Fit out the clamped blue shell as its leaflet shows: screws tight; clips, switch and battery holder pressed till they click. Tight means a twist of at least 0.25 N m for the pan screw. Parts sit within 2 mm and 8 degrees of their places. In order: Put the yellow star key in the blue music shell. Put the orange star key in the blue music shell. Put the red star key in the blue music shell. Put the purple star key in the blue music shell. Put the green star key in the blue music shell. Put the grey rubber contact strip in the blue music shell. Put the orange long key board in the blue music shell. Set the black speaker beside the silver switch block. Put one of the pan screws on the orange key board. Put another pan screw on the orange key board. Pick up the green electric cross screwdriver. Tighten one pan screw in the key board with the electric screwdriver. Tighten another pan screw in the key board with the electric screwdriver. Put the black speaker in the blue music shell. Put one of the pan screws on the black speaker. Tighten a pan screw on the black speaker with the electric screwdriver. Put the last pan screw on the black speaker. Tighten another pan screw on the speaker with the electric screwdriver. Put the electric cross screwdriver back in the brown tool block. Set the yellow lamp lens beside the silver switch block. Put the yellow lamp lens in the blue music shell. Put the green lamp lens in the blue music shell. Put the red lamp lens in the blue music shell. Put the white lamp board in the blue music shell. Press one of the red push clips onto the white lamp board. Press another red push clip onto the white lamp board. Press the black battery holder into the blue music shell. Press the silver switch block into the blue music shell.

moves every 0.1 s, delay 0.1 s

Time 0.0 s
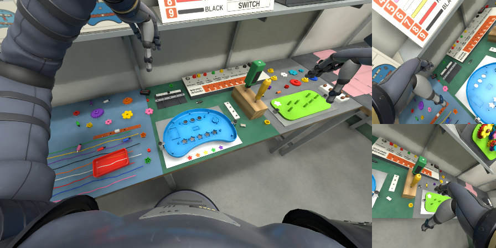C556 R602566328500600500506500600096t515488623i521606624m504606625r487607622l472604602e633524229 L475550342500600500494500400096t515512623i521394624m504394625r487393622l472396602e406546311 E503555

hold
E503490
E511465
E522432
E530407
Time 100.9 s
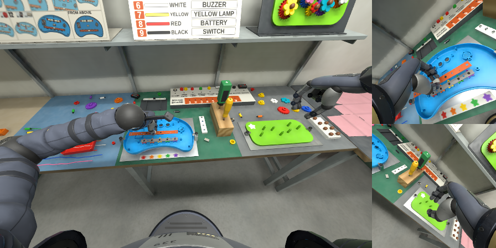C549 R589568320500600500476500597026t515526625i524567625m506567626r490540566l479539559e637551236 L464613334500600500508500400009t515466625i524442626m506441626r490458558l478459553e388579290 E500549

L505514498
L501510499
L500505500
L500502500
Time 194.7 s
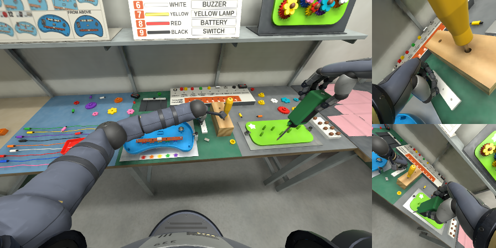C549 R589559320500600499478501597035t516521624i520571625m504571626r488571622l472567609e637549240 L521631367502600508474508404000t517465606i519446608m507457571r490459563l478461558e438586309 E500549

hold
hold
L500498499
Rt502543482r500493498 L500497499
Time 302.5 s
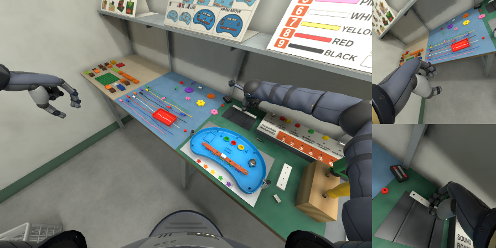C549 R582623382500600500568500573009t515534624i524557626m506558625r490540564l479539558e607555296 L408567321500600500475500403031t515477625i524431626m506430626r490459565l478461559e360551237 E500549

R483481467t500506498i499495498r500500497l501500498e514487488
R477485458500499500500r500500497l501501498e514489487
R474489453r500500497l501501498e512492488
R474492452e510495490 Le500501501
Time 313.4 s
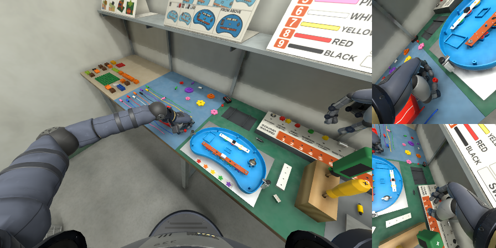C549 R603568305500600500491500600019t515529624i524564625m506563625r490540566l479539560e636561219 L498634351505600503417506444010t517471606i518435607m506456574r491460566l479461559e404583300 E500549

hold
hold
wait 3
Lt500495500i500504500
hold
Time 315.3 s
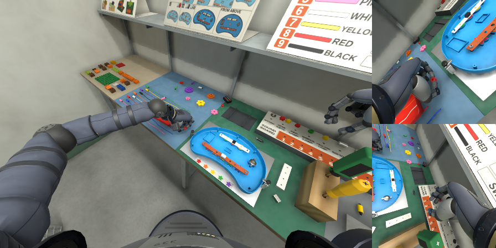C549 R603568305500600500491500600019t515529624i524564625m506563625r490540566l479539560e636561219 L498627351505600504417506444002t518467606i518442608m506456569r490460561l479460555e403579301 E500549

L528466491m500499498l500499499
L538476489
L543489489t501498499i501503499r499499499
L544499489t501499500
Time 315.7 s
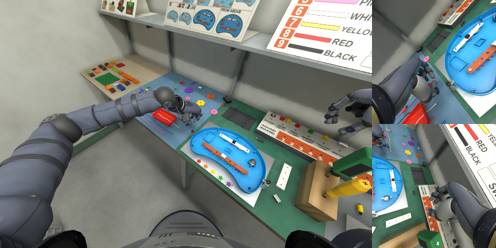C549 R603568305500600500491500600019t515529624i524564625m506563625r490540566l479539560e636561219 L512613347505600503417506444000t517464605i519444607m506456566r490459559l479459554e415574308 E500549

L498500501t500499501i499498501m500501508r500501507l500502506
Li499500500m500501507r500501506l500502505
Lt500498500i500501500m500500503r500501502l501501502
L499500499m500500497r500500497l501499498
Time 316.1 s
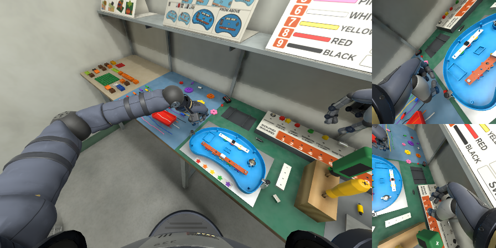C549 R603568305500600500491500600019t515529624i524564625m506563625r490540566l479539560e636561219 L514613347505600503417506444000t517463606i519444607m506457572r490460565l478461558e415574308 E500549

hold
Lt500501501i500498501m500500503r500500502l500500502
Lt500503501i499496501m500501504r500501503l500501503
L494494497t500511502i498488501
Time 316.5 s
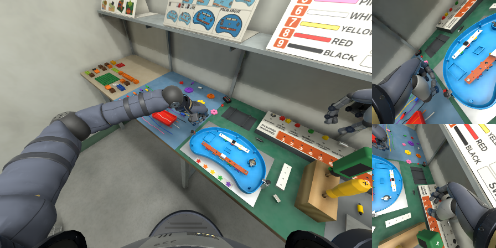C549 R603568305500600500491500600019t515529624i524564625m506563625r490540566l479539560e635561219 L513613347505600503417506444000t518462605i519445607m506457570r490460562l479460557e414574308 E500549

L490486493t499518501i498482500m500500502r500500502
L488481491t498520504i497476507m500499501
L487480490t498516508i498483508
L489485493t497511507i498489507
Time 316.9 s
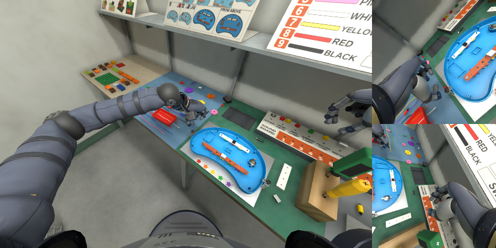C549 R603568305500600500491500600019t515529624i524564625m506563625r490540566l479539560e636561219 L510608344505600504417506444022t517479608i517427610m506457574r490460566l479461559e411572307 E500549

L494492497
Lt499504502
L500500499t500502501
Lt501501500
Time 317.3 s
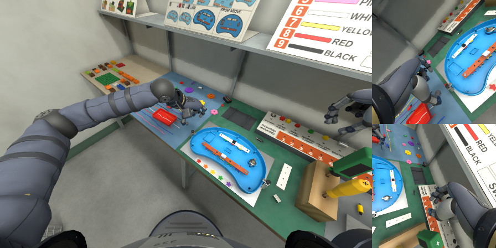C549 R603568305500600500491500600019t515529624i524564625m506563625r490540566l479539560e636561219 L507604342505600504417506444039t514490615i515415617m506456574r490460566l479461559e408570306 E500549

hold
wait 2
Lt501500501i500499500
Lt521489503i501490500m499500510r500500502
Lt545469497i504472500m498483538r499497524l500500510
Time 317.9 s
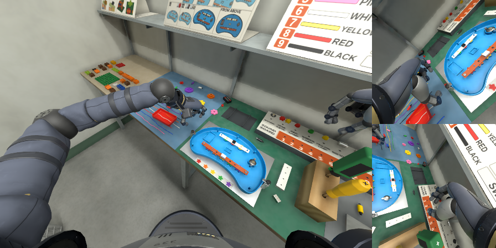C549 R603568305500600500491500600019t515529624i524564625m506563625r490540566l479539560e636561219 L507604342505600503417506444040t515491615i515415617m506456574r490460566l479461559e408570306 E500549

Lt554447483i506453489m497435550r495464552l495487535
Lt537434467i508454481m499401524r493411540l484450543
Lt503434460i509471482m500407489r494404511l480424521
Lt485454471r497433484l483432495
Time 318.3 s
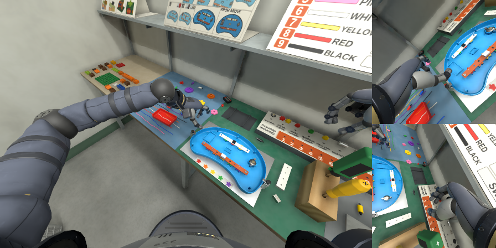C549 R603568305500600500491500600019t515529624i524564625m506563625r490540566l479539560e636561219 L507604342505600503417506444045t576432596i522364604m504379624r484403622l469435603e408570306 E500549

Lt488477484i503498498m500489492l494462482
Lt492497500i496514513m500514510r499494494l500488490
Lt494516511i490545528m499559521r501528515l503508506
Lt484531515i492576527m501594493r504578509l509548515
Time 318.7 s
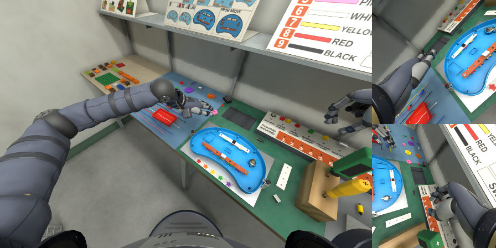C549 R603568305500600500491500600019t515529624i524564625m506563625r490540566l479539560e636561219 L507604342505600503417506444026t562399574i525361602m504354610r483360603l459381589e408570306 E500549

Lt473542507i495575513m502586459r507595472l516577491
Lt469541497i499548501r506568452l515566466
Lt477529494i500522496m501513473r503525456l514532457
Lt487516494i501507498r501503482l507505477
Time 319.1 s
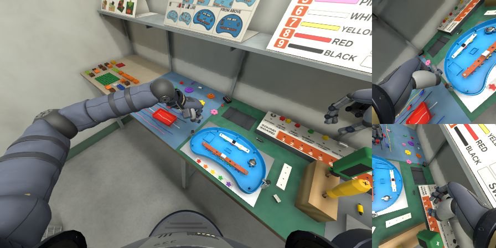C549 R603568305500600500491500600019t515529624i524564625m506563625r490540566l479539560e636561219 L507604342505600503417506444000t535439586i516444627m505455585r489457586l472456585e408570306 E500549

Lt495504498i501503499m500500495r500500493l501501493
Lt498501501i500499500m500500495l500500497
Lt508492506i498478504m500500506r500500501l500500498
Lt522477508i500446499m499486535r500500520l500500508
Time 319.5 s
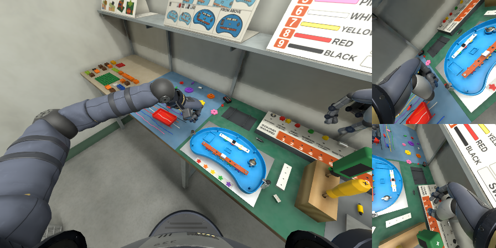C549 R603568305500600500491500600019t515529624i524564625m506563625r490540566l479539560e636561219 L507604342505600503417506444000t523454583i517449625m506456575r490460567l478461561e408570306 E500549

Lt530463503i505422482m497439550r497468550l494486535
Lt527457492i507429468m498396520r493416542l483448542
Lt511461482i509457472m500410496r493399510l481424520
Lt503476484i507484484r496426483l485433494
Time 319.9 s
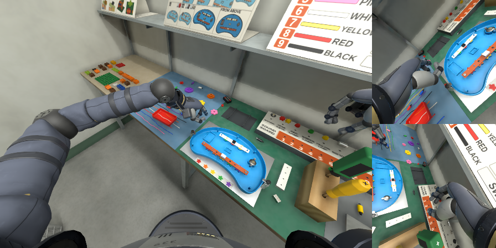C549 R603568305500600500491500600019t515529624i524564625m506563625r490540566l479539560e636561219 L507604342505600503417506444027t557414587i521367608m503378623r485408621l467433604e408570306 E500549

Lt496487490i504496496m501487490r500476487l494470488
Lt497498500i503503503m500509506r500501501l498492493
Lt497508509i502514512m500561518r502539519l501510507
Lt491517516i503519514m501601490r505586502l510550510
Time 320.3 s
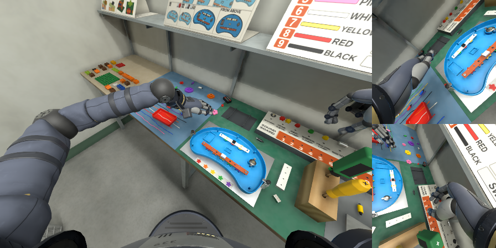C549 R603568305500600500491500600019t515529624i524564625m506563625r490540566l479539560e636561219 L507604342505600503417506444024t556396574i526360602m504354609r483362604l458385592e408570306 E500549

Lt481523517i503517512m501591449r507593464l519576483
Lt481517511i501513507r505561440l518563457
Lt486507503i500510505r502518452l512528454
Lt494503501i499509504
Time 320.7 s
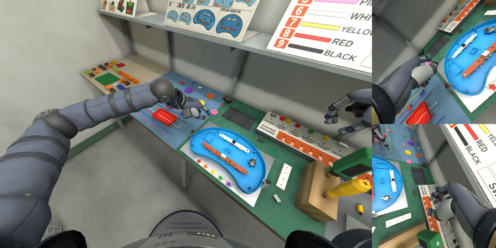C549 R603568305500600500491500600019t515529624i524564625m506563625r490540566l479539560e636561219 L507604342505600503417506444000t538418593i530381617m506460576r490462580l475460580e408570306 E500549

Lt499503501m500499494r500500497l501500495
L500500501500501500500r500500498l500500498
L499501502500504500500r500500498l500500498
L497501503500507500500t500501500l500500498
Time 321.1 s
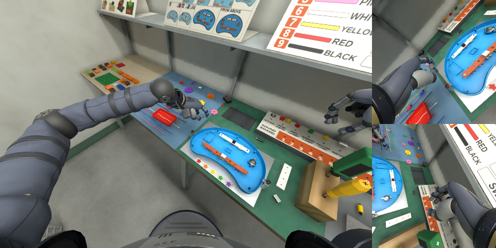C549 R603568305500600500491500600019t515529624i524564625m506563625r490540566l479539560e636561219 L507604342505600503417506445000t533421594i529390621m505460565r490463561l478463557e408570306 E500549

L495503505499512501500
L494504506499516501500
L494504507500517501500e499498500
L494505507500517501500
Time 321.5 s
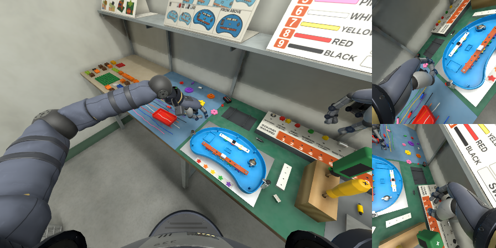C549 R603568305500600500491500600019t515529624i524564625m506563625r490540566l479539560e636561219 L506605344504600502409505459000t533422594i529390621m505460564r490463559l478463555e408570306 E500549

L494504507500517500500
L494504507499518500500
L494504507500518501500
L495504507500517501500
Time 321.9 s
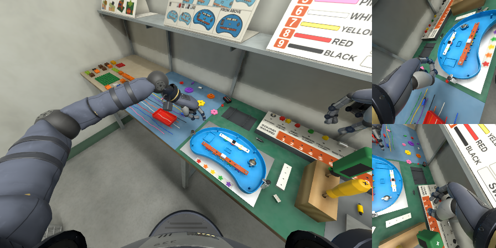C549 R603568305500600500491500600019t515529624i524564625m506563625r490540566l479539560e636561219 L503607348504600500401504487000t533422594i529390621m505460564r490463559l478463555e410571307 E500549

L495504507500517501500
L495504507500517501500
L494504507500517501500
L494504507500517501500
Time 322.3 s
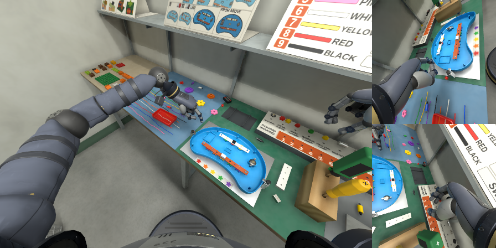C549 R603568305500600500491500600019t515529624i524564625m506563625r490540566l479539560e636561219 L501609350503600500400503510000t533422594i529390621m505460564r490463559l478463555e414572308 E500549

L495504507501517502500
L495505507501517502500
L493509508501514501500
L492514509500510500500
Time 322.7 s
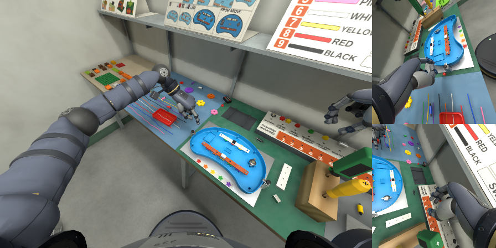C549 R603568305500600500491500600019t515529624i524564625m506563625r490540566l479539560e636561219 L498611354500600500407500537000t533422594i529390621m505460564r490463559l478463555e422572311 E500549

L494522506500505501500e507504501
L497526502e503507499
L499523500
L500516499
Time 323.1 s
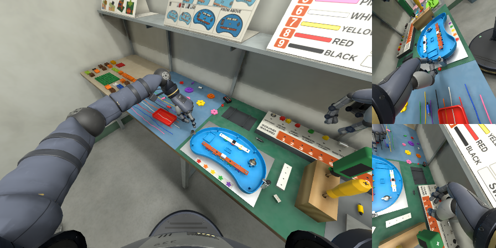C549 R603568305500600500491500600019t515529624i524564625m506563625r490540566l479539560e636561219 L496621356500600500410500543000t533422594i529390621m505460564r490463559l478463555e424575310 E500549

L500510499
L500505500
L500502500
hold
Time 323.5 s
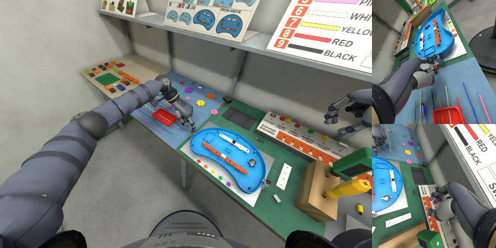C549 R603568305500600500491500600019t515529624i524564625m506563625r490540566l479539560e636561219 L496625355500600500410500543000t533422594i529390621m505460564r490463559l478463555e425576310 E500549

hold
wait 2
L500501500
L501503499
L502504498
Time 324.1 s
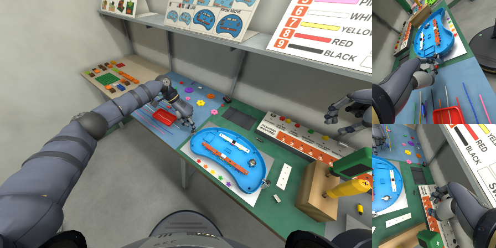C549 R603568305500600500491500600019t515529624i524564625m506563625r490540566l479539560e636561219 L496625355500600500410500543000t533422594i529390621m505460564r490463559l478463555e425577310 E500549

L502505497
L502505497
L501505497
L501504497
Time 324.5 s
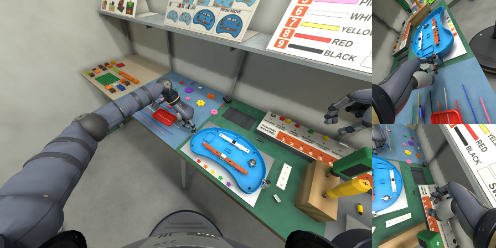C549 R603568305500600500491500600019t515529624i524564625m506563625r490540566l479539560e636561219 L497627354500600500410500543000t533422594i529390621m505460564r490463559l478463555e425578310 E500549

L500505498
L500506499
L500506499
L500504499
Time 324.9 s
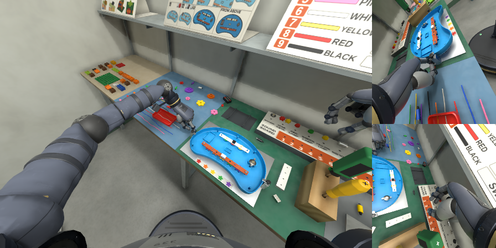C549 R603568305500600500491500600019t515529624i524564625m506563625r490540566l479539560e636561219 L497630353500600500410500543000t533422594i529390621m505460564r490463559l478463555e425579309 E500549

L500502500
L499501502
L499500503
L499498503
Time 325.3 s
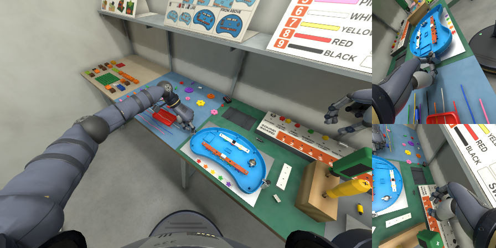C549 R603568305500600500491500600019t515529624i524564625m506563625r490540566l479539560e636561219 L497630354500600500410500543000t533422594i529390621m505460564r490463559l478463555e425580309 E500549

L499497503
L498498504
L498498504
L498498504
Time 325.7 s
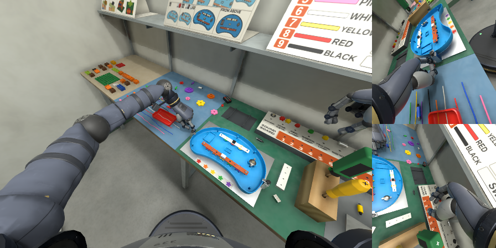C549 R603568305500600500491500600019t515529624i524564625m506563625r490540566l479539560e636561219 L496629356500600500410500543000t533422594i529390621m505460564r490463559l478463555e426579310 E500549

L498498504
L498499504
L499499504
L499498504
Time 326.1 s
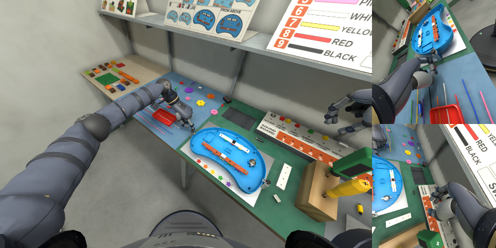C549 R603568305500600500491500600019t515529624i524564625m506563625r490540566l479539560e636561219 L496629357500600500410500543000t533422594i529390621m505460564r490463559l478463555e427578310 E500549

L499497504
L499496503
L499495501
L499494501
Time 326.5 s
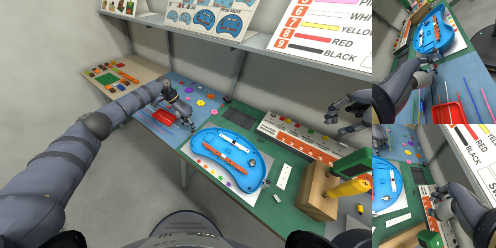C549 R603568305500600500491500600019t515529624i524564625m506563625r490540566l479539560e636561219 L495627359500600500410500543000t533422594i529390621m505460564r490463559l478463555e427577310 E500549

L500494500
L501494500
L500495500
L500497500
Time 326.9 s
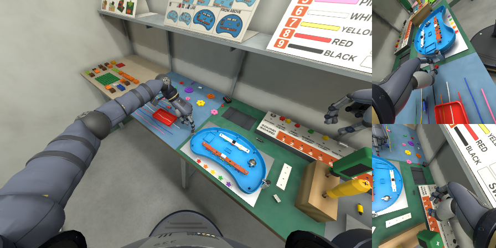C549 R603568305500600500491500600019t515529624i524564625m506563625r490540566l479539560e636561219 L495625359500600500410500543000t533422594i529390621m505460564r490463559l478463555e427576311 E500549

hold
hold
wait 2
L503491498500497500500
L506483495500493499500e489493500
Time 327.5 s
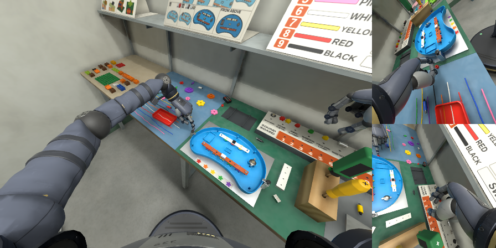C549 R603568305500600500491500600019t515529624i524564625m506563625r490540566l479539560e636561219 L496624358500600500409500541000t533422594i529390621m505460564r490463559l478463555e427576311 E500549

L511483490500490499500
L515489487500491500500
L513494490500494500500
L507497496
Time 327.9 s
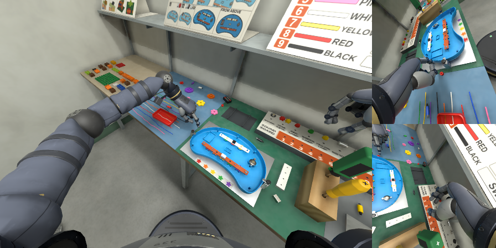C549 R603568305500600500491500600019t515529624i524564625m506563625r490540566l479539560e636561219 L501618354500600500405500530000t533422594i529390621m505460564r490463559l478463555e423574310 E500549

hold
hold
hold
hold
Lt500501502
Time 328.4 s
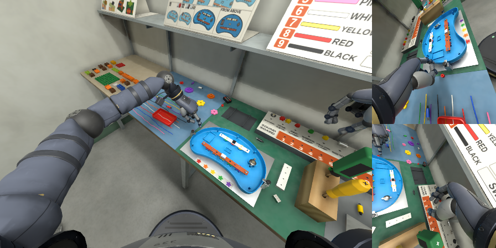C549 R603568305500600500491500600019t515529624i524564625m506563625r490540566l479539560e636561219 L502618354500600500405500530000t533422594i529390621m505460564r490463559l478463555e423574310 E500549

Lt499515515i496501501m500500502
Lt493544530i491503502m501499505r500500502l500499500
Lt488571529i489504503m501500506r500499503l501499502
Lt486573515i492504502m501498507r500498506
Lt488551501i495503501m500497506l501500502
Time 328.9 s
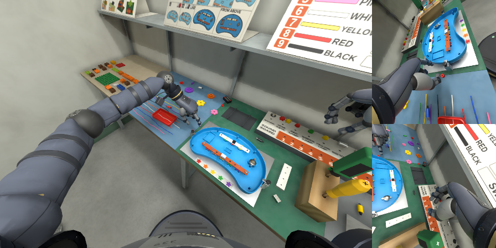C549 R603568305500600500491500600019t515529624i524564625m506563625r490540566l479539560e636561219 L502618354500600500405500530019t528460623i521392623m506459568r490462560l478462555e423574310 E500549

Lt492526495l501500502
Lt496510497
Li499500500r500499501
L500501499500498500500t499489501i499508502r500499501l500499502
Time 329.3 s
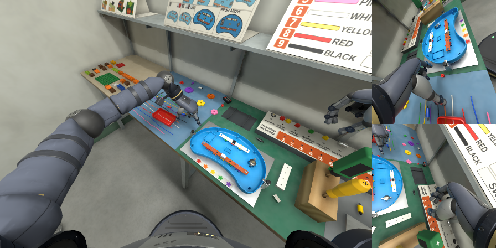C549 R603568305500600500491500600019t515529624i524564625m506563625r490540566l479539560e636561219 L502618354500600500405500530071t515511623i516394624m506456574r490461565l479462558e423574310 E500549

L501502499500496500500t500484500i499511502
L502503499500493499500t500485498i500512501l500499501
L503504498500490499500t500489492i500511495
L503506498500487499500t501488485i500510491
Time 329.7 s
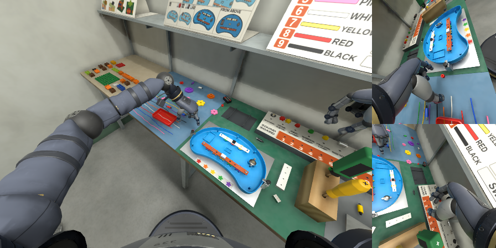C549 R603568305500600500491500600019t515529624i524564625m506563625r490540566l479539560e636561219 L502619354501600500403501524051t515497623i515405626m506456574r490460566l479461560e422575310 E500549

L503507497499485499500t501490486i501513483
L503508497500484499500t501489489i501511486
L504507497500484499500t501490495i501510491
L504507498500484499500i501510498e490501496
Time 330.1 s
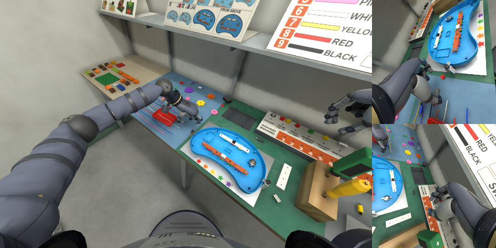C549 R603568305500600500491500600019t515529624i524564625m506563625r490540566l479539560e636561219 L504622353502600500400502503029t516484608i516422610m506456574r490460566l479461560e417578308 E500549

L504507497500484498500t501492500i501511500e490501496
L504507497501484499500t500501500i500501500e491501496
L503508497501484499500t500499500i500500499m500500497r500500497l500500498e493502497
L503508497500484499500i500502500m500501500r500500501l501500500
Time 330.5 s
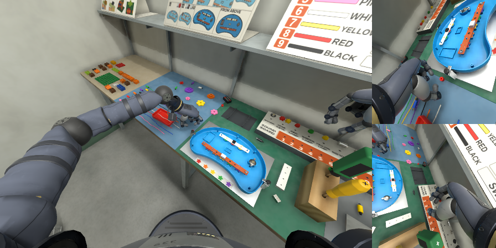C549 R603568305500600500491500600019t515529624i524564625m506563625r490540566l479539560e636561219 L505625352503600501402503479015t517474606i517433608m506456574r490460566l479461560e413578306 E500549

L503508498500484499500t500497500m500500501r500500501
L504507498501485499500t500496500l500500501
L503506498501486499500t500497499i500502499m500499500r500500499
L502506498500488499500t500499500i500501500r500501500
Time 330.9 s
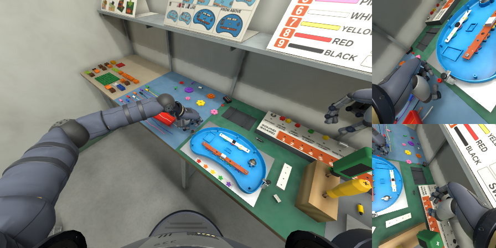C549 R603568305500600500491500600019t515529624i524564625m506563625r490540566l479539560e636561219 L507628351504600502410505457013t517473606i517434608m506456574r490460566l479461560e411580305 E500549

L500505499500491499500t500501500i500502499r500500499
L500505500500495499500t500499500i500504499m500500497r500500498l501499498
L500505500501498500500t501500500i500501500m500501500r500499500l501500500
L500504500t501499500i500499500m500500501r500500501
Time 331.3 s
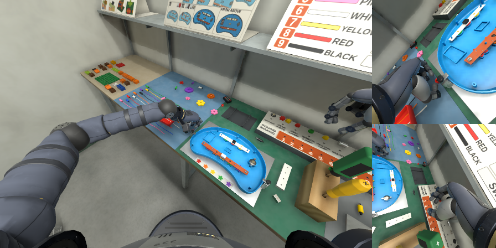C549 R603568305500600500491500600019t515529624i524564625m506563625r490540566l479539560e636561219 L507630350506600503417506445011t517472606i518436607m506456573r490460565l478461559e411582304 E500549

L500502499500500500500
Li500499500m500500501
L500500500
hold
hold
